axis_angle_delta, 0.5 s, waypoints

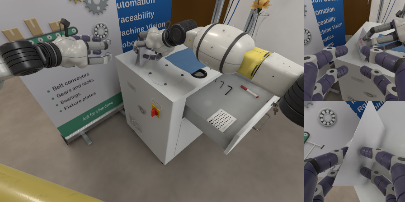R 973 320 950, 46 70 -55, 35 -71 -61, 20, tips 29 -19 235, 29 26 234, -29 27 234, -29 -27 234. L 760 450 1045, 93 -20 -31, -21 -98 0, 32, tips 29 29 235, 29 -28 235, -29 -28 235, -29 29 235. Camera 149 23 1402, 67 20 -71, 29 -96 0

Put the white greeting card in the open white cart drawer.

right position: 0.0 0.0 0.0; gripper: 0.4; thumb: 0.0 1.0 0.0; index: 0.0 -0.7 0.0; middle: 0.0 -0.9 0.0; ring: 0.0 0.8 0.0
left position: 0.0 0.0 0.0; rotation: 0.51 0.86 -0.09 0.6; gripper: 3.2; thumb: 0.0 0.0 0.0; index: 0.0 0.0 0.0; middle: 0.0 0.0 0.0; ring: 0.0 0.1 0.0
